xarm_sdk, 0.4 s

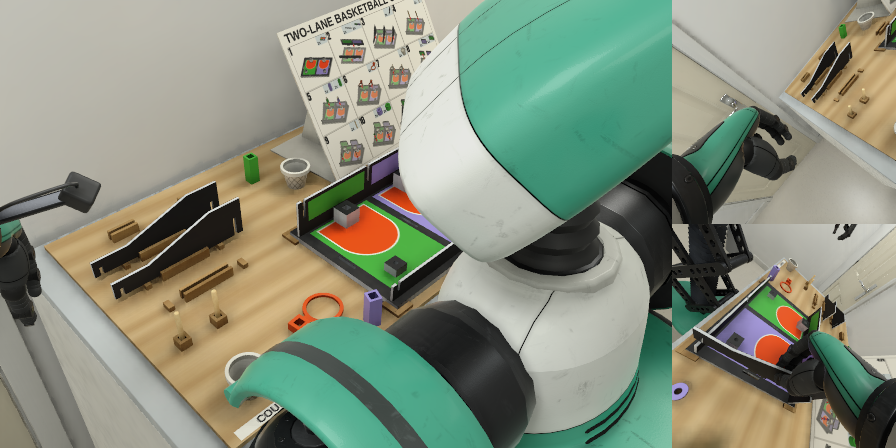R 457 -488 103, -1 2 -100, 0 100 2, 2, tips 15 38 125, 21 56 126, 4 55 125, -10 40 66, -22 39 60. L 444 279 243, 0 0 -100, -94 34 -1, 24, tips 15 -27 124, 24 -67 125, 6 -66 125, -10 -40 66, -22 -40 59. Base. Camera -110 368 707, 57 -54 -62, -69 -72 0
right.set_servo_cartesian([456.9, -487.6, 103.5, 179.0, -0.4, -180.0])
right.set_gripper_position(21)
right.move_thumb(15.1, 38.2, 124.7)
right.move_index(21.2, 55.6, 125.6)
right.move_middle(3.9, 55.5, 125.3)
right.move_ring(-10.1, 40.0, 65.6)
right.move_little(-21.7, 39.4, 59.9)
left.set_servo_cartesian([444.4, 279.4, 243.0, -179.7, 0.0, -109.8])
left.set_gripper_position(216)
left.move_thumb(15.5, -27.0, 124.3)
left.move_index(23.8, -66.5, 125.5)
left.move_middle(6.4, -66.4, 125.5)
left.move_ring(-9.7, -40.5, 66.2)
left.move_little(-21.6, -39.5, 59.3)
base.move(0.0, 0.0, 0.0)

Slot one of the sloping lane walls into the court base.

right.set_servo_cartesian([457.5, -488.5, 101.2, 179.0, -2.6, -179.9])
right.set_gripper_position(29)
right.move_thumb(14.0, 37.3, 123.3)
right.move_index(20.5, 56.1, 124.8)
right.move_middle(4.7, 55.2, 125.0)
right.move_ring(-10.2, 40.1, 65.4)
right.move_little(-21.5, 39.4, 60.1)
left.set_servo_cartesian([444.5, 279.4, 242.9, -179.7, 0.0, -109.8])
left.set_gripper_position(217)
left.move_thumb(15.3, -26.7, 124.2)
left.move_index(23.8, -66.4, 125.4)
left.move_middle(6.5, -65.9, 125.5)
left.move_ring(-9.7, -40.5, 66.3)
left.move_little(-20.7, -39.5, 58.9)
base.move(0.0, 0.1, 0.0)
